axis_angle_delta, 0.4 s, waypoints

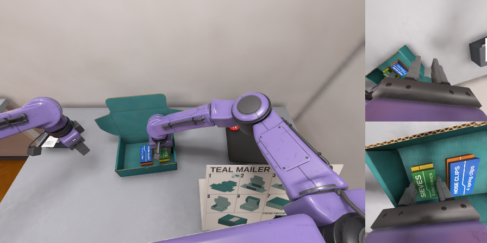R 486 25 36, 0 0 -100, 2 100 0, 48. L 463 317 197, 0 0 -100, 73 69 0, 30. Base. Head -9 53. Camera 123 -12 739, 60 -9 -80, -16 -99 0

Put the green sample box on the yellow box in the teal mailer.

right position: 0.0 0.0 -0.2; rotation: -0.80 0.59 0.11 0.1; gripper: 6.3
left position: 0.0 0.0 0.0
base: 0.0 0.0 0.0
